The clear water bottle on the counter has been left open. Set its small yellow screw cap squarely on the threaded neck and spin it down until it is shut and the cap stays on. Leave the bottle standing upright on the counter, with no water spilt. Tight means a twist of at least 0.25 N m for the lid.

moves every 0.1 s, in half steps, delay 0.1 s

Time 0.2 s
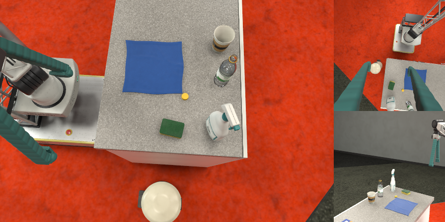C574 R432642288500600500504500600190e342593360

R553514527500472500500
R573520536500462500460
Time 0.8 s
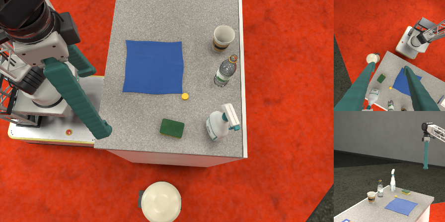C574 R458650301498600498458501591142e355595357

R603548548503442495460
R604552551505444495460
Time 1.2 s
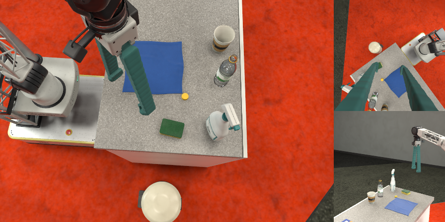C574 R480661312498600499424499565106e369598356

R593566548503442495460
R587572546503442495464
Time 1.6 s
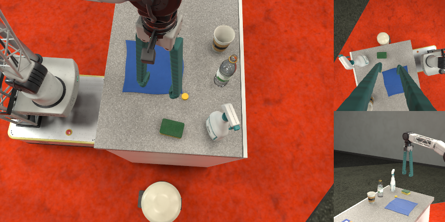C574 R500677322498600499404498528070e381601357

R574590541503442497500
R571596538503442495500
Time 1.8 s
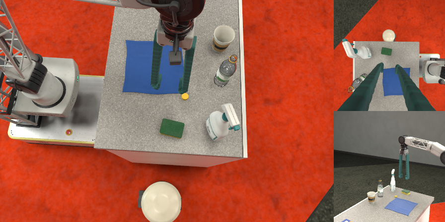C574 R508686327498600499400498506061e387603357

R563604534503444495500
R553606527502444494500
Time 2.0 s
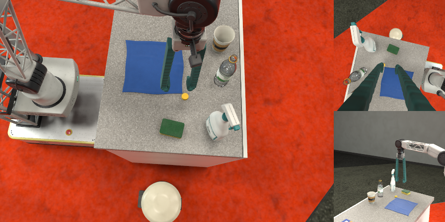C574 R515697331498600500401498485061e391605358

R542604522501446496500
R529598514501452496500
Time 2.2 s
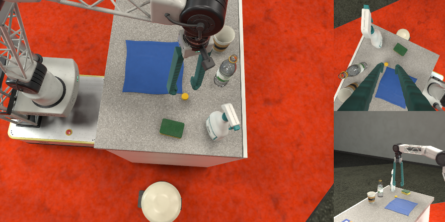C574 R520709333498600499406498465061e395606359

R519586507501462496500
R511564505501474496500
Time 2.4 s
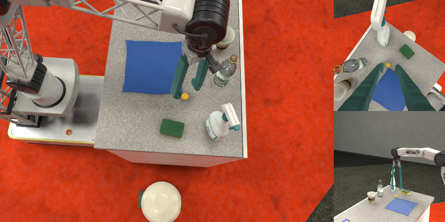C574 R522718334498600499413498452061e397607359

R505546503501486496500
R502532501
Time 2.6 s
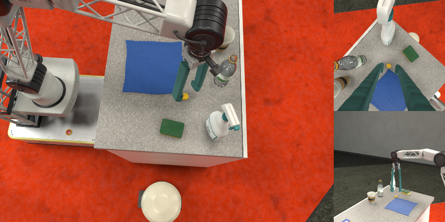C574 R523724335499600500416499446061e397607359

R498516499
R500506500
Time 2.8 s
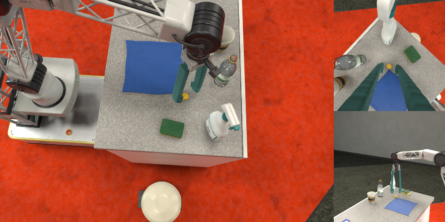C574 R523726335500600500416500446061e397607359

hold
hold
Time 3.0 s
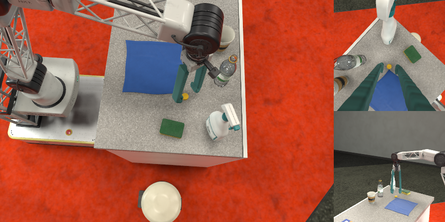C574 R523726335500600500416500446061e397607359

R498514501500500500486
R497530503
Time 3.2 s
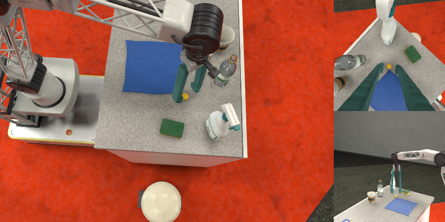C574 R522727335500600500416500446061e397607359

R499540504
R497542503
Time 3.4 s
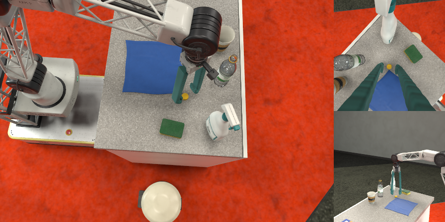C574 R522732335500600500416500446058e397607359

R499538502
R500528500
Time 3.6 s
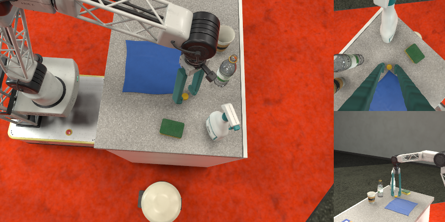C574 R522736336500600500416500446047e398607359

R500520500
R500512500
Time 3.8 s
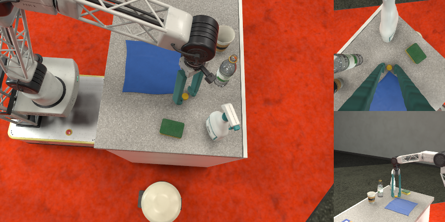C574 R522738335500600500416500446047e398607359

hold
hold
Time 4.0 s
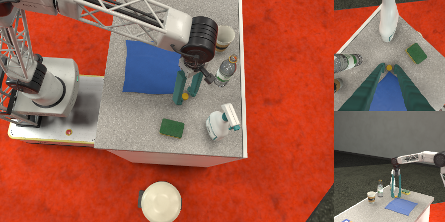C574 R522739335500600500416500446046e398607359

hold
R500502500500500500490
R500502500500500500490
R500502500500500500490
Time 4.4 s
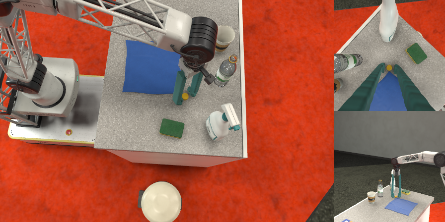C574 R522739335500600500416500446045e398607359

hold
R500502500500500500480
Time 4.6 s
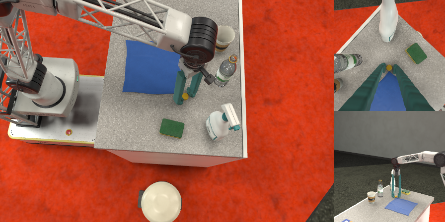C574 R522738335500600500416500446036e398607359

hold
R500502500
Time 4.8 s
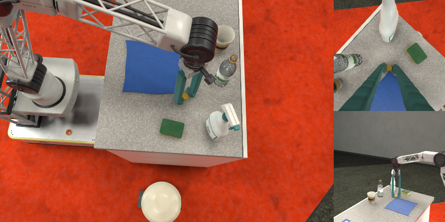C574 R522739335500600500416500446036e398607359

hold
hold
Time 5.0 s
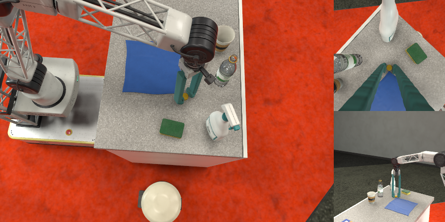C574 R522738335500600500416500446031e398607359

hold
hold
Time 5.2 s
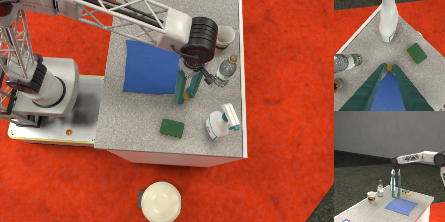C574 R522738335500600500416500446030e398607359

hold
hold
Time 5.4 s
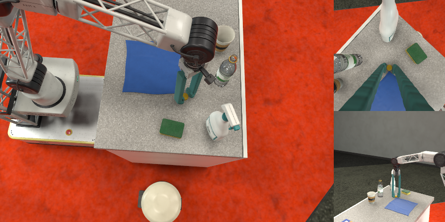C574 R522738335500600500416500446029e398607359

hold
R500498500
R500486500e500482500
R500466500e500464500
